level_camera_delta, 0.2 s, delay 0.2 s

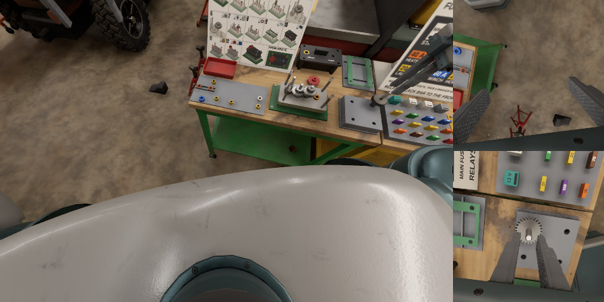R 611 423 407, 0 100 0, -23 0 -97, 26. L -370 256 491, 0 100 0, -98 0 -18, 128. Head -10 69. Camera 550, 0 93 36, 100 0 0

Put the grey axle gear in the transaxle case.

R500516500500500500500 L500500500500500500500
